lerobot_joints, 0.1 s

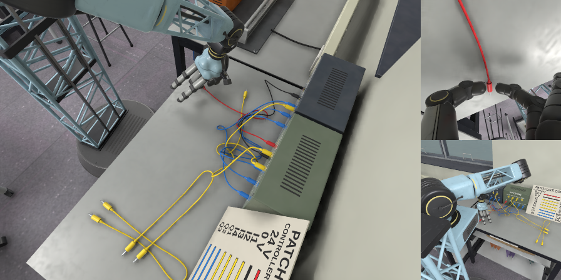R joints 34 91 53 102 -86 59 -166, 585 88 32, -22 0 -98, -61 -78 14, 17, tips 0 -21 158, 30 125 157, 0 19 160, -30 124 157. Torso joints 853. Camera 811 -469 712, -15 44 -89, 93 37 3
{"j1.pos": 33.6, "j2.pos": 90.7, "j3.pos": 52.5, "j4.pos": 102.5, "j5.pos": -86.3, "j6.pos": 58.6, "j7.pos": -166.4, "grip.pos": 11, "thumb_x.pos": 0.0, "thumb_y.pos": -21.2, "thumb_z.pos": 157.8, "index_x.pos": 30.3, "index_y.pos": 124.9, "index_z.pos": 156.7, "middle_x.pos": 0.0, "middle_y.pos": 19.0, "middle_z.pos": 160.3, "ring_x.pos": -30.3, "ring_y.pos": 124.5, "ring_z.pos": 157.1, "t1.pos": 853.3}

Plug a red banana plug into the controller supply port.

{"j1.pos": 34.4, "j2.pos": 91.7, "j3.pos": 52.8, "j4.pos": 102.2, "j5.pos": -86.7, "j6.pos": 58.1, "j7.pos": -161.8, "grip.pos": 12, "thumb_x.pos": 0.0, "thumb_y.pos": -22.0, "thumb_z.pos": 157.8, "index_x.pos": 30.3, "index_y.pos": 125.1, "index_z.pos": 156.4, "middle_x.pos": 0.0, "middle_y.pos": 18.9, "middle_z.pos": 160.2, "ring_x.pos": -30.3, "ring_y.pos": 124.8, "ring_z.pos": 156.8, "t1.pos": 853.6}
